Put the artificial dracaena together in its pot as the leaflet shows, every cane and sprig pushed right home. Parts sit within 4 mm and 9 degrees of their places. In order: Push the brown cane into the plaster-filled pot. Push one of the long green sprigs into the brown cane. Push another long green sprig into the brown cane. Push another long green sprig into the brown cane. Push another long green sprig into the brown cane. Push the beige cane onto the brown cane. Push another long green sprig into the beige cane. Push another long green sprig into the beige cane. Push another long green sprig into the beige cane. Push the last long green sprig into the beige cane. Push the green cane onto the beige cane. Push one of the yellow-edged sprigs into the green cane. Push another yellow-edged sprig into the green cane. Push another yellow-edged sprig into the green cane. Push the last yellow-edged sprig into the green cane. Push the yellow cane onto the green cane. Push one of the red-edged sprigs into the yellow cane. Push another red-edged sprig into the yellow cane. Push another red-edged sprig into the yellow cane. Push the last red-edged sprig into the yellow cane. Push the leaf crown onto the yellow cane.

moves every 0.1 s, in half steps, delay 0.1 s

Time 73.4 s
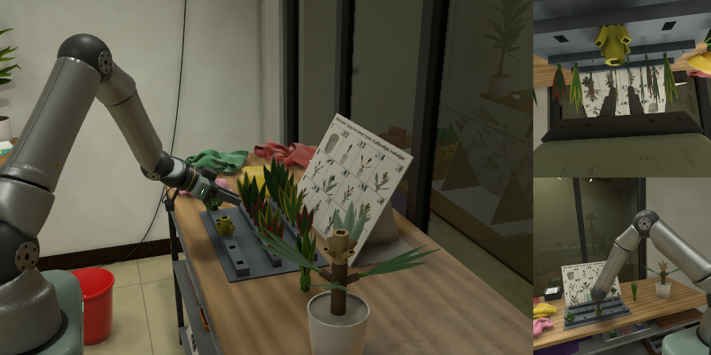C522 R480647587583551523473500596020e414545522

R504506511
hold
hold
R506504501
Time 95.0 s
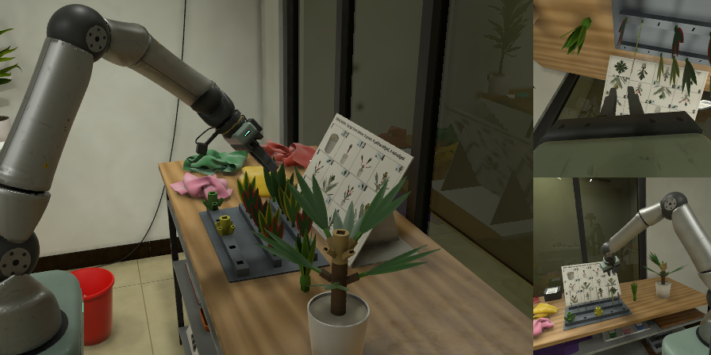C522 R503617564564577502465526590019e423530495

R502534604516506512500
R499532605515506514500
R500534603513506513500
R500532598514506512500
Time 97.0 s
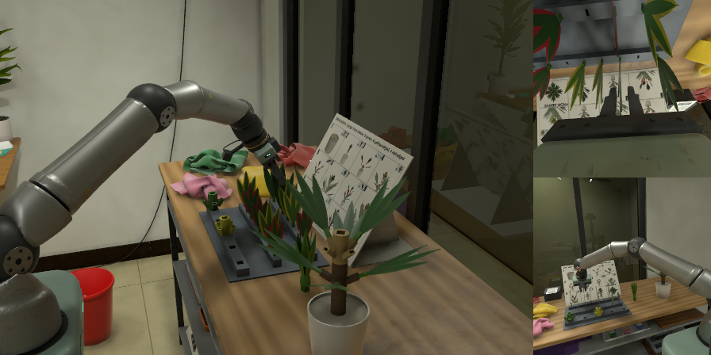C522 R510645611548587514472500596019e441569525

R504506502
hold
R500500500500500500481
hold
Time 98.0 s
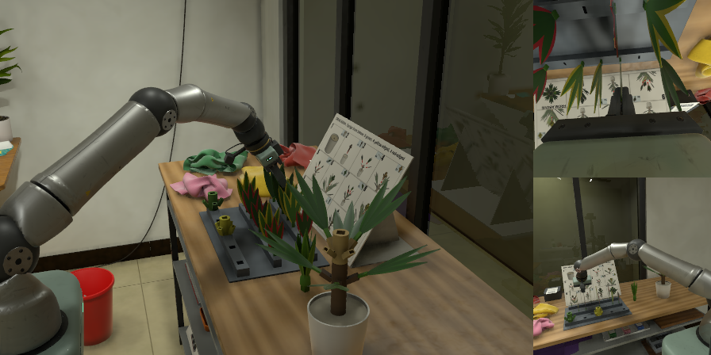C522 R511646611548587514472500596001e442571526

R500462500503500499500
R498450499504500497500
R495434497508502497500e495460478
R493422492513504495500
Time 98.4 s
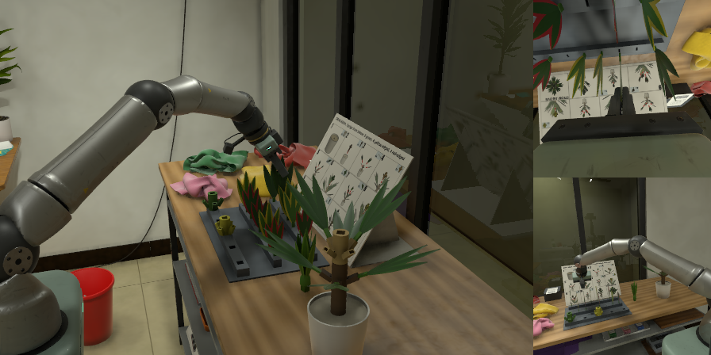C522 R511636611549586516472498596002e441567524

R488416474521510493500
R480414459526514493500
R474424440526518493500
R472440426526522493500
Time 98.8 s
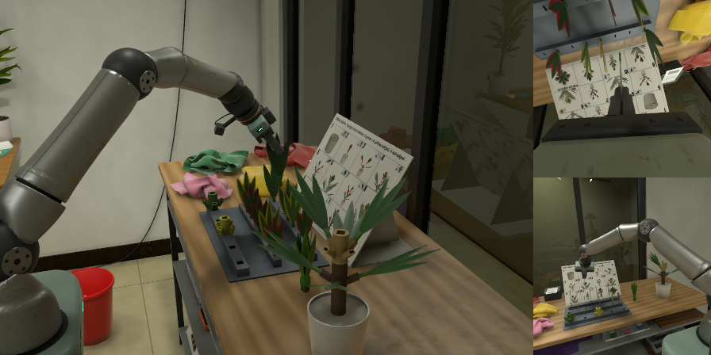C522 R507618604555579526480483596001e435550514

R472454412523524494500
R476464405522526495500
R477474402520526496500
R479480398518524495500
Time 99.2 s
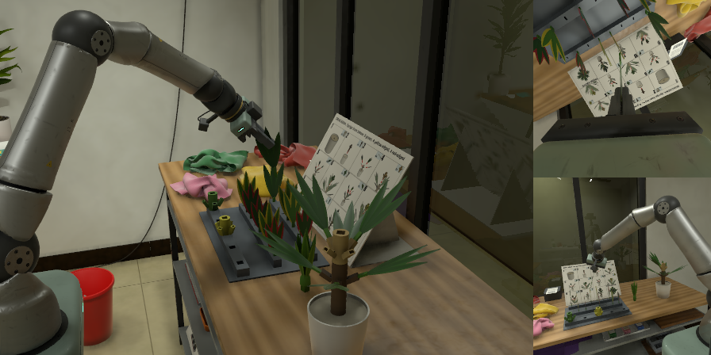C522 R501608585564571529496466594001e421531500

R484484396517524497500
R487486395514526498500
R489486396513526497500
R490488394513524497500
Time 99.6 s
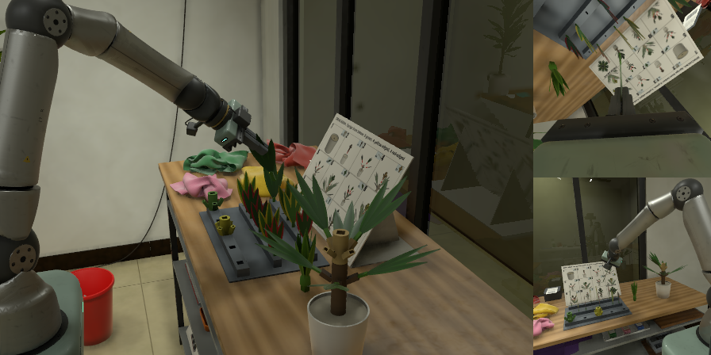C522 R498605561571566525512454588001e408522487

R492490394512524499500
R495490393512524499500
R497488394510522498500
R498490392509522500500
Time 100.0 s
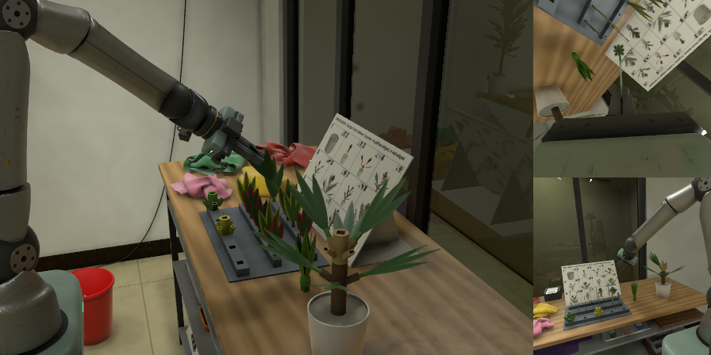C522 R496602538575563518526446580001e400517473

R500490393509522500500
R500490393509522500500
R502490392509522500500
R504488393507522499500
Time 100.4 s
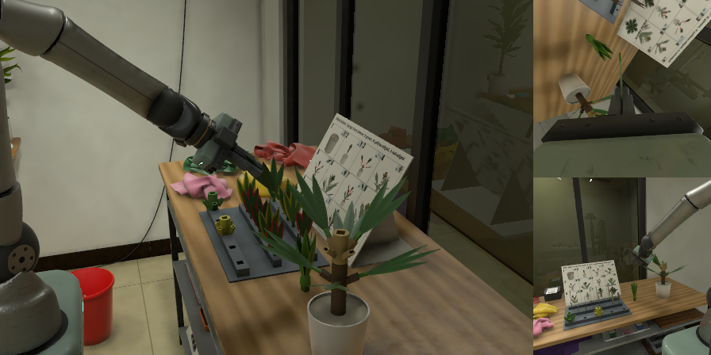C522 R496600514578562510538440570001e393515459

R506488394506522501500
R508488394508520502500
R509488393508520502500
R510488394506520501500
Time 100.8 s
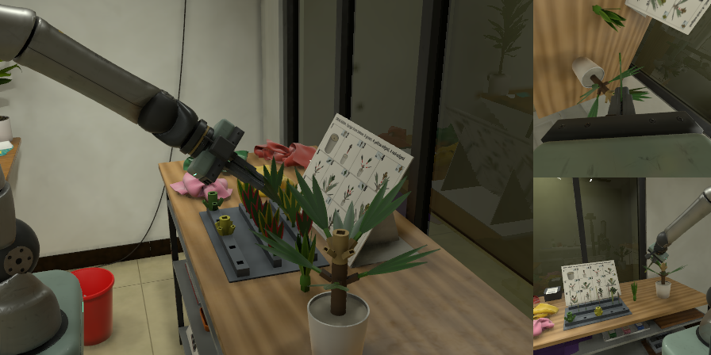C522 R498597490579562502549436559001e386516448

R513488393506522501500
R514488395507520499500
R517486399507520499500
R518488406506520501500
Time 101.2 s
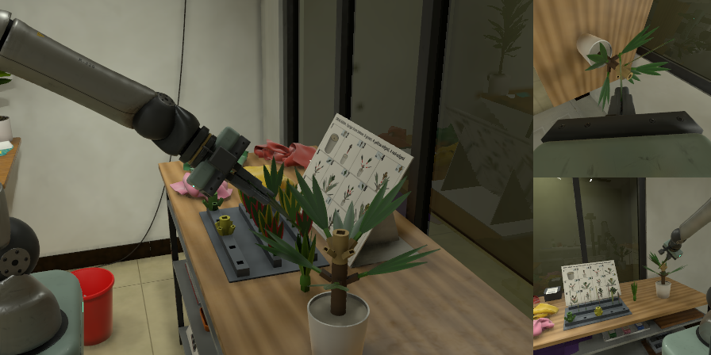C522 R501594466578562493557433547001e380517442

R519492425507516499500
R519496443506512496500
R519504471504508497500
R517510493504504497500
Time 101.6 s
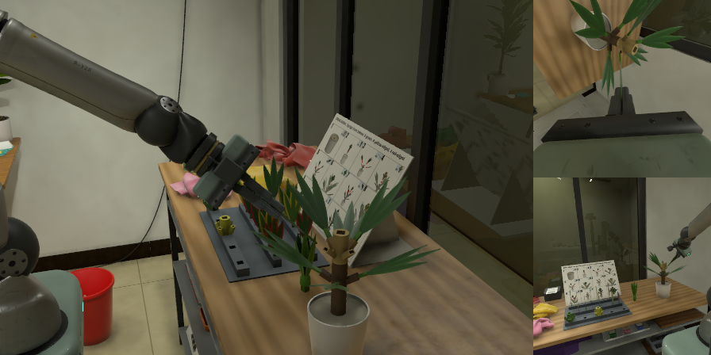C522 R505593451578562488561430537001e379517442

R513510502
R507508504
hold
hold
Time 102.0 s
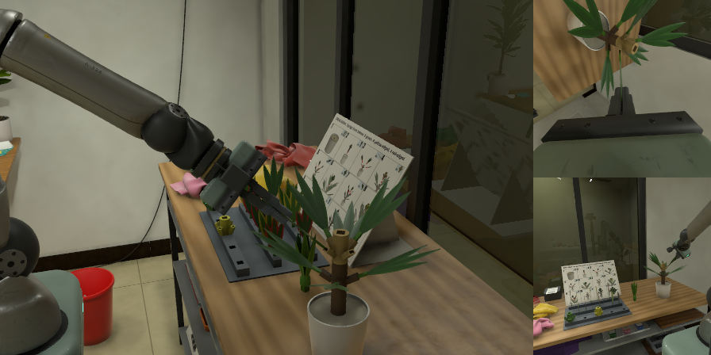C522 R507595451578561488561429536001e383516446

R500500500
hold
hold
R502502501
R503504504
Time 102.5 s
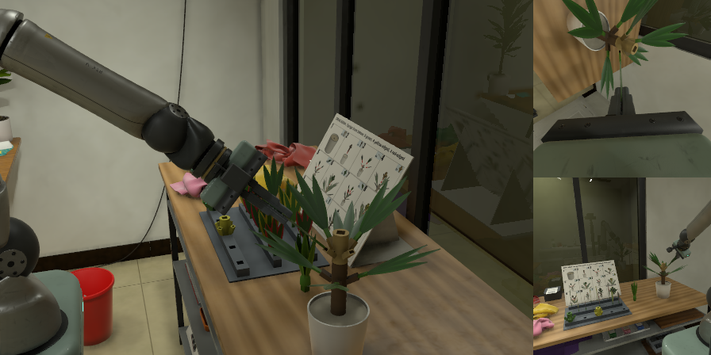C522 R507595451578561488561429536001e383516446

R504506504
R505508503
R507508504
R507506504
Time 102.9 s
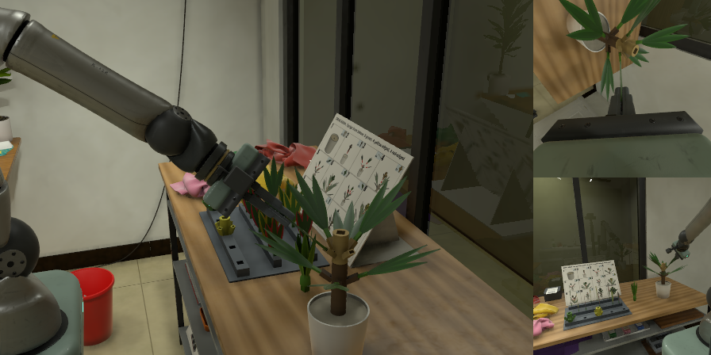C522 R509597452578561488561429536001e385516447

R505506503
R505508503
R507508504
R507506504
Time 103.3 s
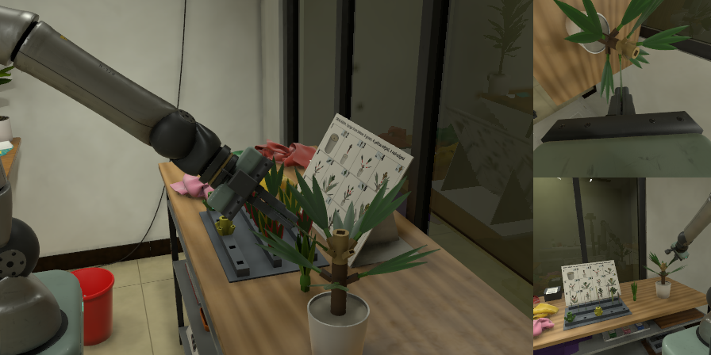C522 R510598453578561488561429536001e387515449

R506506505
R504506504
R504504502
hold
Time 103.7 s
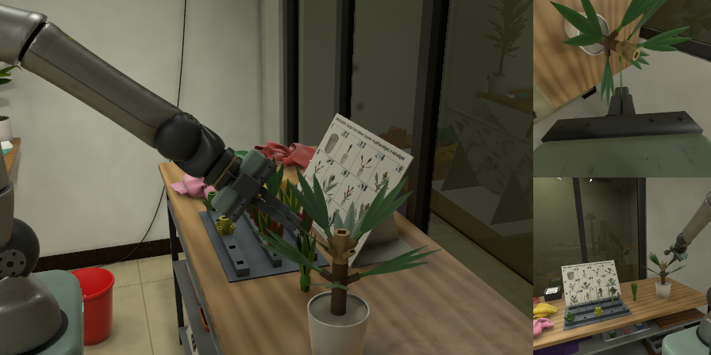C522 R511599454578561488561429536001e389515451

hold
hold
R500502500500500500525
R498500499
hold
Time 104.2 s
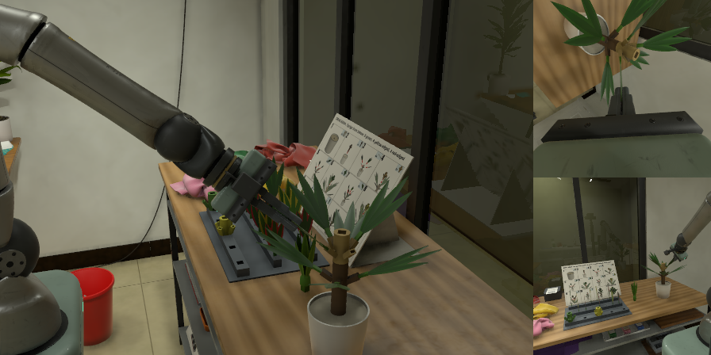C522 R511599454578561488561429535001e389515451

hold
hold
hold
hold
R492492503
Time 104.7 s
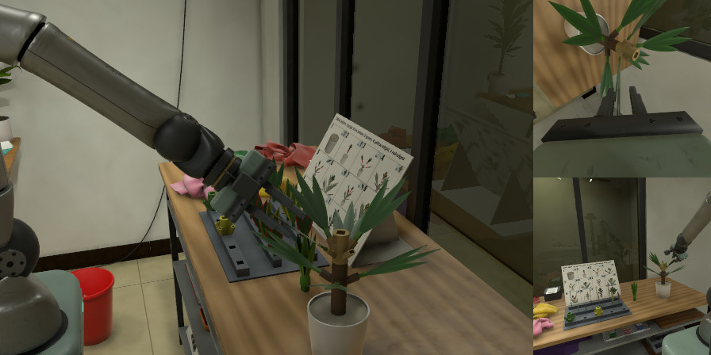C522 R511599453578561488561429536026e389515451

R480484504
R464472505
R452464507e439512443
R447462512497498501500e440516437
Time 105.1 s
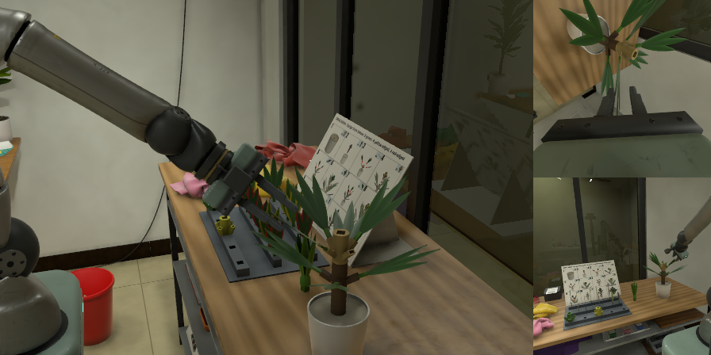C522 R507596454578561488561429536026e383516446

R454468520497496501500e450518448
R463482542493492501500e472512471
R472496566488486501500
R482508590487482500500
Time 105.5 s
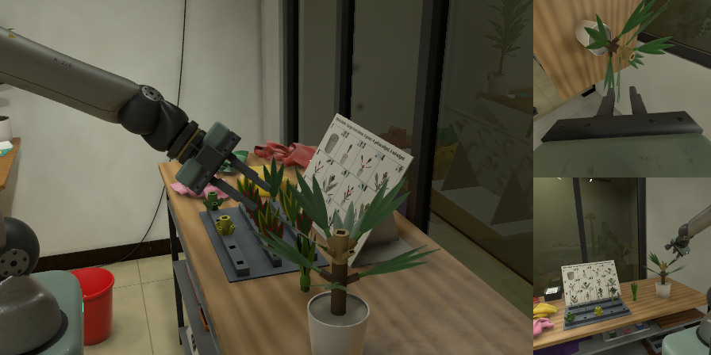C522 R496589460579561489560430540026e372519435

R490518602484480501494
R494526606484478501500
R498528608484478501500
R498530608484478501500
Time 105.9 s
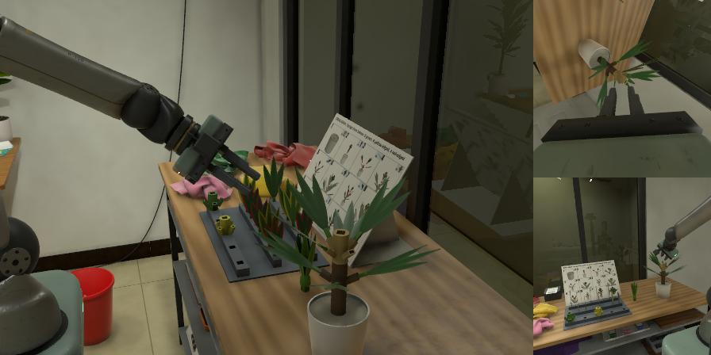C522 R493592481580560494553436556020e378517442

R499532609486478502500
R500530607486478502500
R503530606484478501500
R503532606484478501500
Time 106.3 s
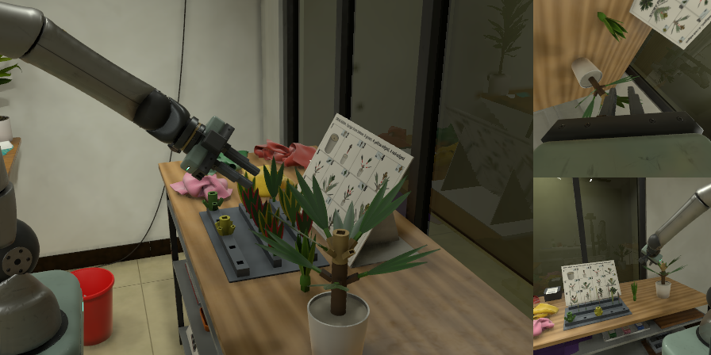C522 R493599505580560499543444571020e389515455

R502534608484478501500
R500532607484478501500
R501532606486478502500
R501532606486480502500
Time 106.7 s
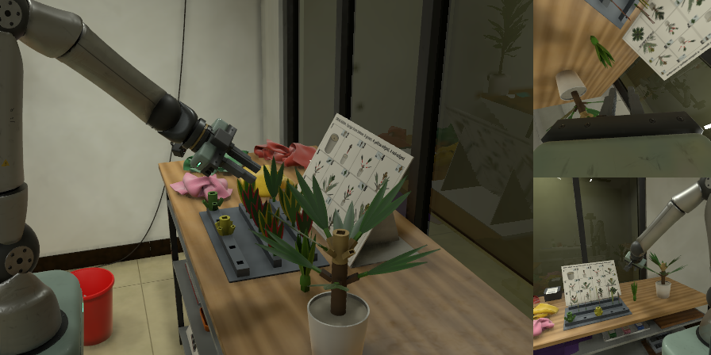C522 R493606529579561505530455584020e400517471

R500532607484478501500e532524576
R500530607484478501500
R500530607487478500500
R501530606487480500500
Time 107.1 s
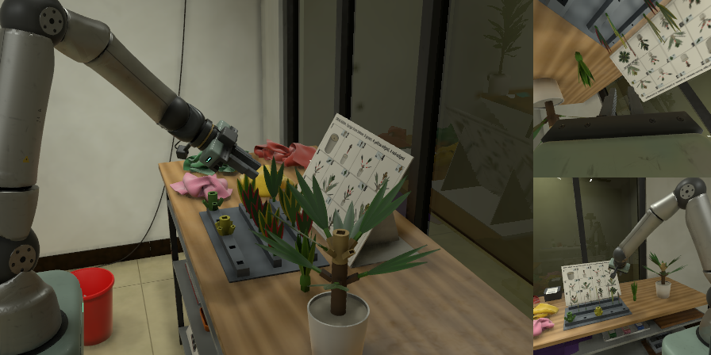C522 R493613553577563510516466593020e408522487

R499530606486480502500
R499530606484478501500
R499530606484478501500
R498530608486480502500
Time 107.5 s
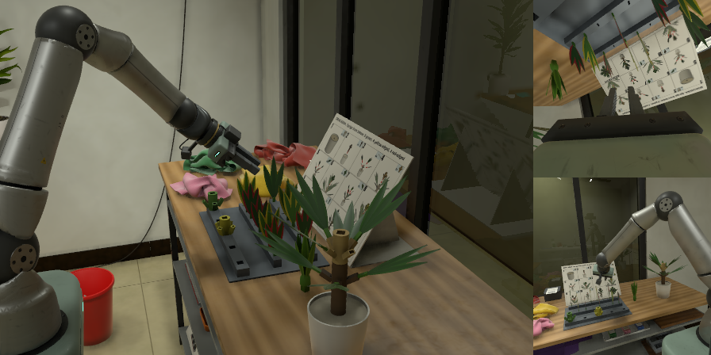C522 R493620576575565514502477597020e414531503

R499530606486480502500
R499530606487480500500
R497528606487480500500
R497528606488480501500
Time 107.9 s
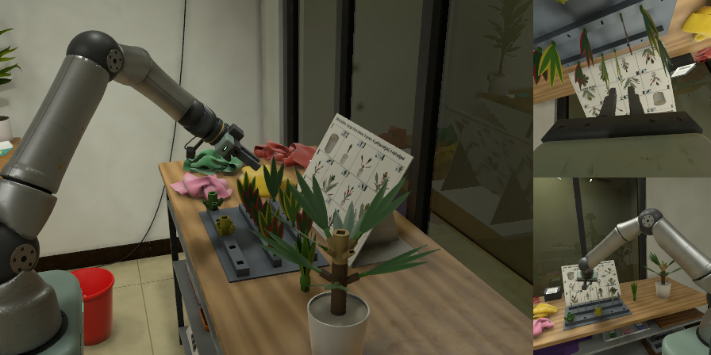C522 R493627600571568517487489599020e421543517

R499528602488482501500
R501528588491486500500
R504524569494490499500
R507518544496494500500
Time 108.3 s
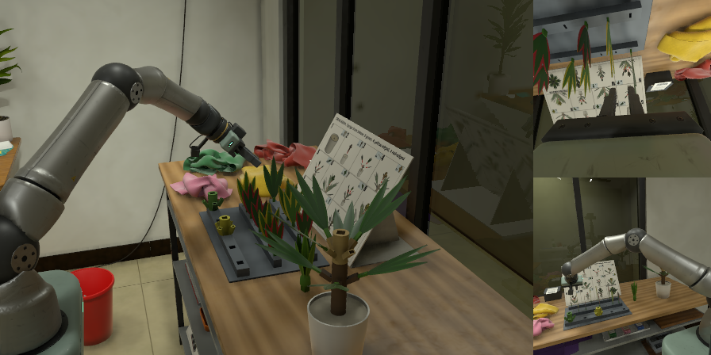C522 R492634622568570519475498597020e425561530

R507514526498496499500
R505506512
hold
hold
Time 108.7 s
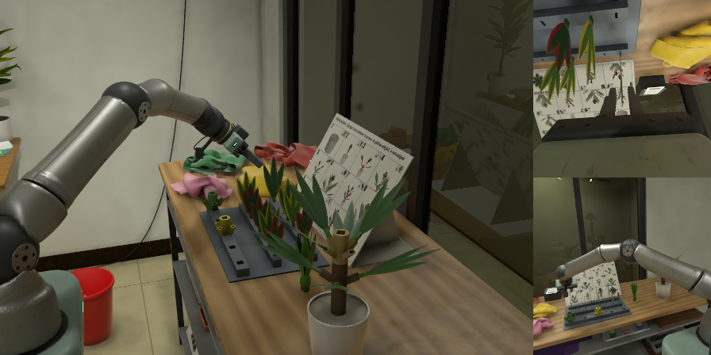C522 R494637629568571520472500596020e427570535

hold
R505506503
R513514504
R525526508
R535534511
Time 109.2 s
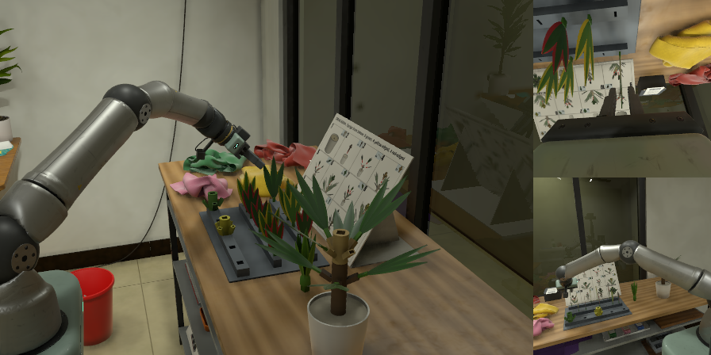C522 R495638629568571520472500596020e427571535

R539540512
R538538510
R528528507
R515518505
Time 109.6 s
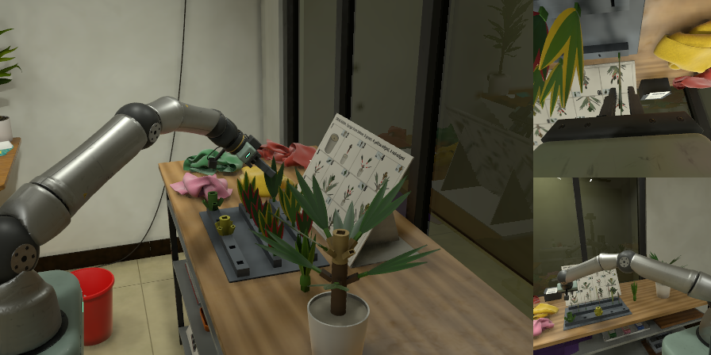C522 R503646632568571520472500596020e431583538

R505508503
R502502501
hold
R500500500500500500480
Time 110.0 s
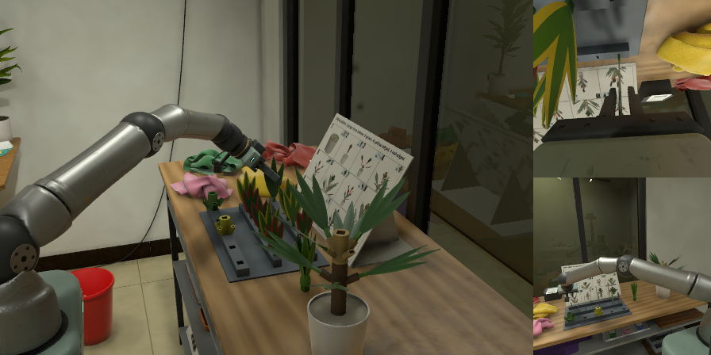C522 R505649632568571520472500596020e432587539

R500500500
hold
hold
hold
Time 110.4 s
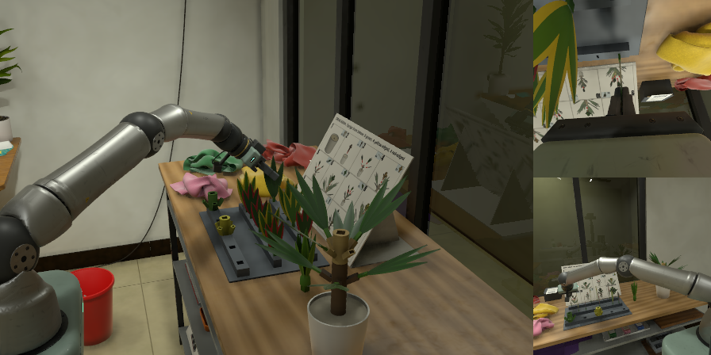C522 R505649632568571520472500596002e432587539

hold
R500490500
R500476500
R501460498
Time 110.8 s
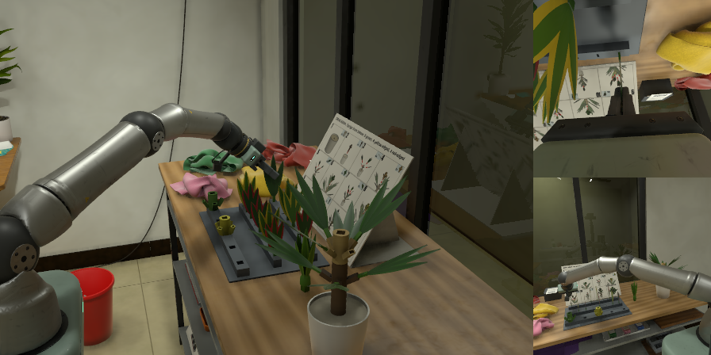C522 R505647632568571520472500596002e432586539

R501448494
R503436472499502502500
R506428452499504502500e509418460
R509424433e508402444
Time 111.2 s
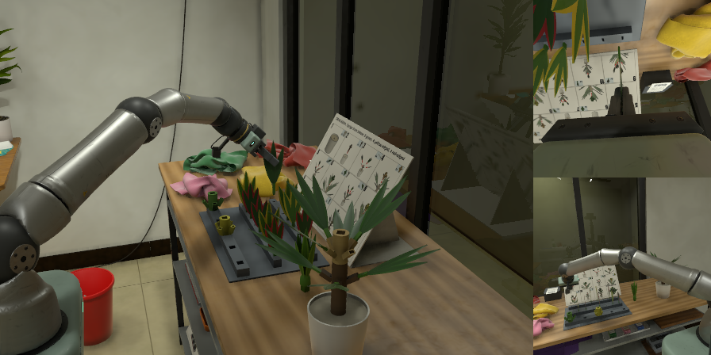C522 R506635628568571519472500596002e432578536

R509428424502502501500e501398436
R511430419503502499500e496404431
R513434415502502501500e495412428
R513438411502502501500e492420427
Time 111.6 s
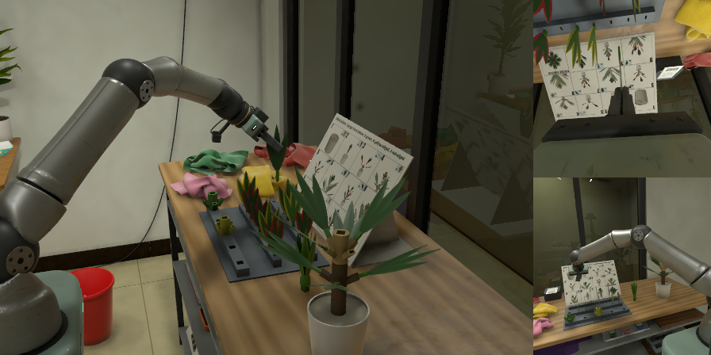C522 R508619611569570520474498596002e432556522

R516440410504502502500e488428425
R517444408504502502500e486434424
R517446408504502500500e484440425
R518450406
